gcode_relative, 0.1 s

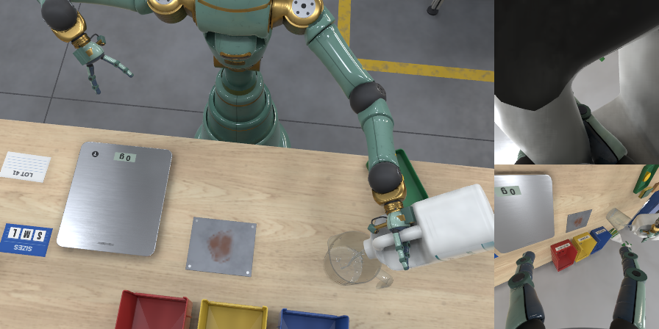R 309 -240 1201, 45 54 -71, -23 84 50, 83, tips 0 -50 96, 0 49 97. L 633 411 1195, 96 27 2, -20 76 -62, 0, tips 0 -16 94, 0 -19 104. Camera 790 113 2046, -35 -4 -94, -11 99 0

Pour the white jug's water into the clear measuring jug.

T2 G91 G1 X0.8 Y-2.9 Z-0.4 A1.0 B0.3 C-0.2 S0.0
